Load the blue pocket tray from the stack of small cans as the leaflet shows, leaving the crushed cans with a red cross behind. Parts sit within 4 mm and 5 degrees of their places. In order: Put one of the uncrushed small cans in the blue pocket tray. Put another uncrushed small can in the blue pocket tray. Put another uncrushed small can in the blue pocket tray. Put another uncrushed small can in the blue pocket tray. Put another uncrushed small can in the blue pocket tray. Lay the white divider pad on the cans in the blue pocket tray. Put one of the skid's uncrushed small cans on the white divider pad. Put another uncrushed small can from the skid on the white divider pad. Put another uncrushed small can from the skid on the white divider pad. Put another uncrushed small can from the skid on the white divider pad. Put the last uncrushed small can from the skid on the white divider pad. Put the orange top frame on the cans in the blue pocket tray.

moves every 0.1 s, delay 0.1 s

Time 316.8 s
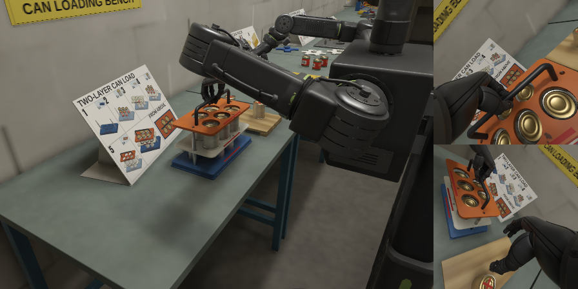C529 R536587547500600500400500491062t513502604i520577605m505576605r492534555l482532550e631550532 L496596498494600505584508446000t513466604i518457606m504460603r489459602l477453591e495536412

L501506498
L501506498
L501505498e498511502
L501505498
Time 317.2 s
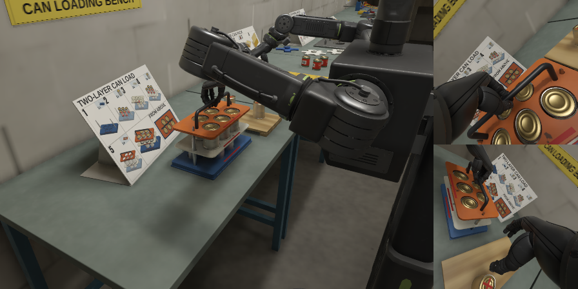C529 R536587547500600500400500491062t513502604i520577605m505576605r492534555l482532550e631550532 L496599498494600505584508446000t513466604i518457606m504460603r489459602l477453591e495537412

L501505498
L501506498e499510502
L501506499e499511502
L501506499
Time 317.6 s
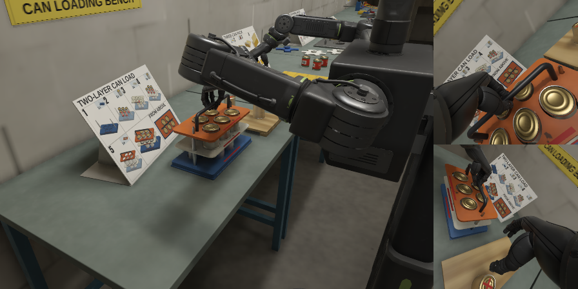C529 R536587547500600500400500491062t513502604i520577605m505576605r492534555l482532550e631550532 L497602498494600505584508446000t513466604i518457606m504460603r489459602l477454591e494542412

L501505499
L501504498
L501502498
hold
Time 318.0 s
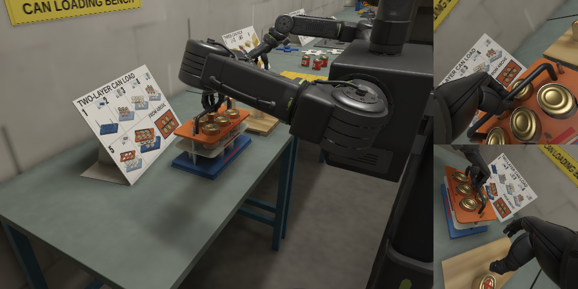C529 R536587547500600500400500491062t513502604i520577605m505576605r492534555l482532550e631550532 L497603498494600505584508446000t513466604i518457606m504460603r489459602l477454591e494543413

hold
L501500499t501481492i498515493m500501499
Lt500495499i499504499m500501500r500501500l500501500
Lt500501500i500499500m500499500r500499500l500499500
Lt500501500i500498500m500498500r500498500l500498500
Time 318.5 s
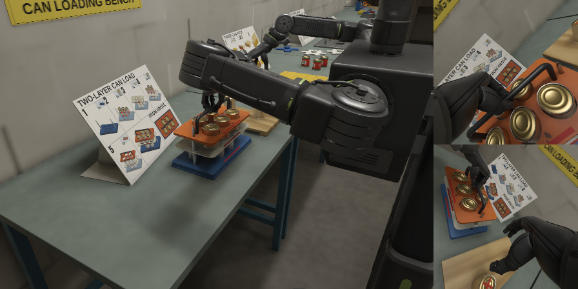C529 R536587547500600500400500491062t513502604i520577605m505576605r492534555l482532550e631550532 L497604498494600505584508446000t513467605i518456606m504460603r489460602l477454592e494543413

Lt500501499i500499500m500497500r500497500
Lt500500499i500498499m500497500r500496500l500496500
L500500498t500504499i501490499m500492501r500494500l500494500
Lt500511499i500482498m500486502r500485501l500491500
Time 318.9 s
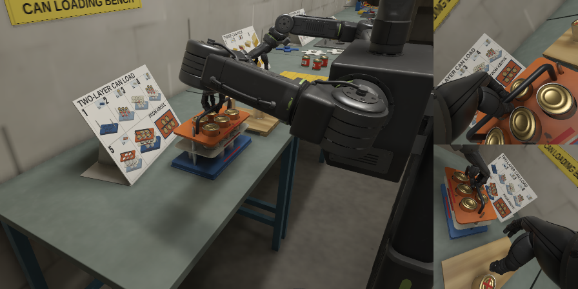C529 R536587547500600500400500491062t513502604i520577605m505576605r492534555l482532550e631550532 L497604498494600505584508446002t512471604i518455606m504457602r489456602l477451591e494544413

Lt500514500i500482497r500487500l500491501
Lt500509500i500489499m500488502r501491500l500491500
Li500497501r500493500l500493500
Lr500495500
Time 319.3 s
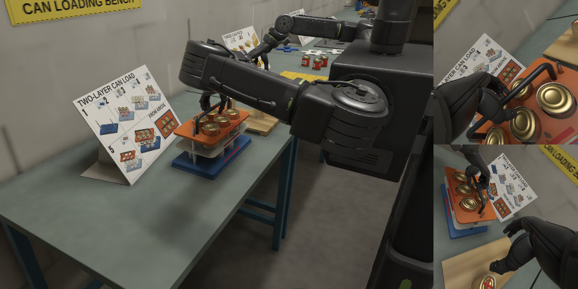C529 R536587547500600500400500491062t513502604i520577605m505576605r492534555l482532550e631550532 L497604498494600505584508446030t512483604i518438604m504442605r490443602l477440592e494544413

L500497499
L501491499
L502482498m500499500e502488499
L503471497e505475498
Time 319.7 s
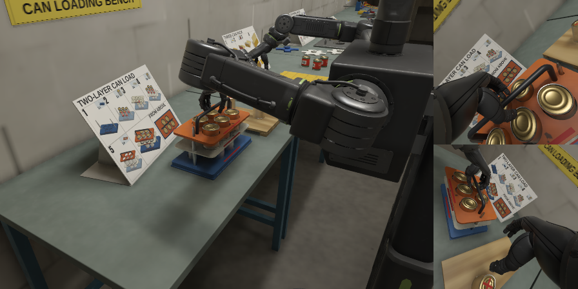C529 R536587547500600500400500491062t513502604i520577605m505576605r492534555l482532550e631550532 L497602498494600505584508446031t512483604i518439606m504439605r489438602l477437592e494543413

L504463493t500504501i500496500m500495500r500496500l500496500e507465496
L507456485t500505501i500495500m500494500r500494500l500494500e509452489
L511454475t500503500i500496500m500496500r500496500l500496500e510445481
L514458463t500507500i500493500m500493500r500493500l500493500e511443473
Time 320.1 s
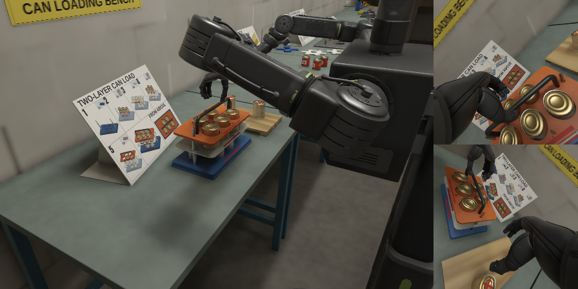C529 R536587547500600500400500491062t513502604i520577605m505576605r492534555l482532550e631550532 L498590496494600506584508446039t512487605i518435606m504434605r489434602l477432592e495532411

L517465455t500502500i500498500m500498500r500498500l500498500e509450468
L518472454t500507500i500493500m500493500r500493500l500494500e510457467
L517477458t500502500i500498500m500498500r500498500l500499500e512462470
L514482466t500507500i500493500m500493500r500493500l500496499e510472476
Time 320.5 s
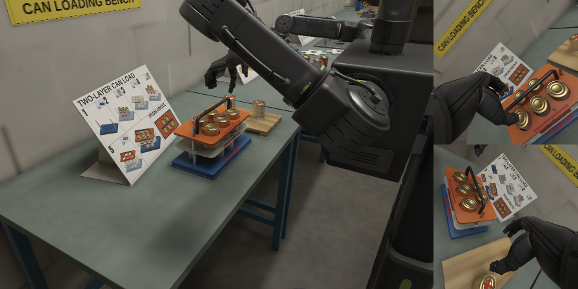C529 R536587547500600500400500491062t513502604i520577605m505576605r492534555l482532550e631550532 L504578482493600506584509446050t512492605i518429606m504429605r489429602l477426592e499514400

L510487474t500511500i500489500m500490500r500489500l500492497
L506492484t501516499i500485499m500485500r500487500l499487494
Lt501514499i500488499m500486500r500487500l500488495
Li500492499r500491500l500494497
